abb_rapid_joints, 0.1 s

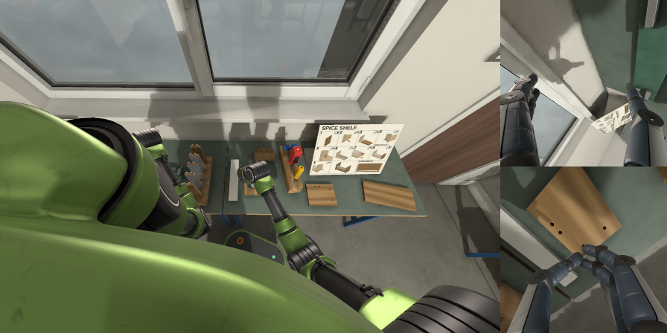R joints -50 8 94 14 -70 148, 389 158 90, 5 -10 -99, -20 -98 9, 0, tips 0 -9 145, 12 7 147, -12 1 145. L joints 55 -1 121 -27 -95 -46, 329 659 238, 49 63 -61, -84 13 -53, 126, tips 0 75 145, 12 -74 147, -12 -74 147. Torso joints 646. Base. Camera 91 28 893, 43 19 -88, 40 -92 0
T_ROB_R: MoveAbsJ [-49.6,8.5,93.8,14.2,-69.9,148.2], vmax, fine, tool0;
T_ROB_R: g_MoveTo 0.0;
T_ROB_R: Set_thumb [0.0,-9.4,144.5];
T_ROB_R: Set_index [11.5,7.2,146.8];
T_ROB_R: Set_middle [-11.5,1.0,145.2];
T_ROB_L: MoveAbsJ [55.3,-0.6,120.7,-27.4,-94.7,-46.1], vmax, fine, tool0;
T_ROB_L: g_MoveTo 126.1;
T_ROB_L: Set_thumb [0.0,75.2,145.4];
T_ROB_L: Set_index [11.5,-74.0,146.5];
T_ROB_L: Set_middle [-11.5,-74.0,146.6];
Set_torso [646.2];
Set_base [0.0,0.0,0.0];

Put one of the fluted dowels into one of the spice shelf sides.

T_ROB_R: MoveAbsJ [-50.7,6.9,92.5,14.6,-67.6,147.7], vmax, fine, tool0;
T_ROB_R: Set_thumb [0.0,-7.4,143.5];
T_ROB_R: Set_index [11.5,2.2,144.8];
T_ROB_R: Set_middle [-11.5,0.0,144.9];
T_ROB_L: MoveAbsJ [55.3,-0.5,120.7,-27.5,-94.7,-46.1], vmax, fine, tool0;
T_ROB_L: Set_index [11.5,-74.1,146.5];
T_ROB_L: Set_middle [-11.5,-74.1,146.5];
Set_base [0.0,0.1,0.0];
